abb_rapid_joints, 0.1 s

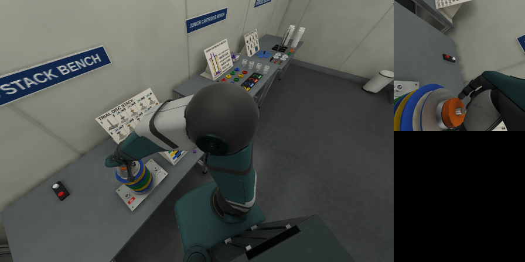R joints -51 10 128 2 -25, 362 375 275, 26 -8 -96, 32 95 1, 43, tips 15 7 124, 15 86 125, 7 44 74. Torso joints 685. Base. Camera 11 148 850, 58 -21 -79, -34 -94 0
MoveAbsJ [-51.3,9.6,128.3,1.9,-25.2], vmax, fine, tool0;
g_MoveTo 42.6;
Set_thumb [15.1,7.3,124.3];
Set_index [15.2,86.1,125.1];
Set_middle [6.6,43.7,74.1];
Set_torso [684.6];
Set_base [0.0,0.0,0.0];

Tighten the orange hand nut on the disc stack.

MoveAbsJ [-51.5,9.5,128.7,1.2,-27.9], vmax, fine, tool0;
g_MoveTo 43.1;
Set_thumb [15.1,7.4,124.3];
Set_index [15.1,86.6,124.9];
Set_middle [6.6,43.7,74.2];
Set_base [-0.1,0.0,0.0];
